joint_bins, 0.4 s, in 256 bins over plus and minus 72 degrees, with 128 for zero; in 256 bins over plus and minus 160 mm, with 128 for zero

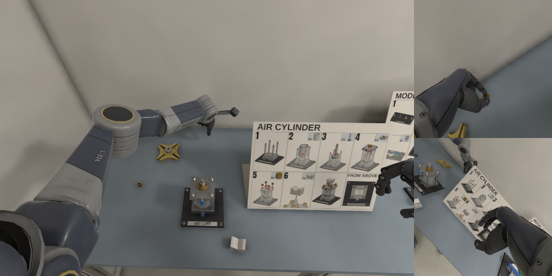R joints 80 69 -55 116 85 -93 -2, 403 -293 290, -1 0 -100, 87 50 0, 34, tips 15 22 125, 23 71 125, 6 71 125, -10 41 66, -21 39 60. L joints 12 79 -107 34 66 -45 56, 737 180 62, 0 0 -100, -96 -28 0, 2, tips 15 -34 124, 16 -56 126, 6 -45 63, -10 -42 56, -22 -41 51. Torso joints 653. Base. Head 15 45. Camera 114 20 667, 68 18 -71, 26 -97 0

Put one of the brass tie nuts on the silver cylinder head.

128 128 128 128 128 128 128 91 128 128 128 128 128 128 128 128 128 128 128 128 128 128 128 147 143 119 179 115 111 167 0 128 128 128 128 128 128 128 128 128 128 128 128 128 128 128 127 128 128 128 128 128
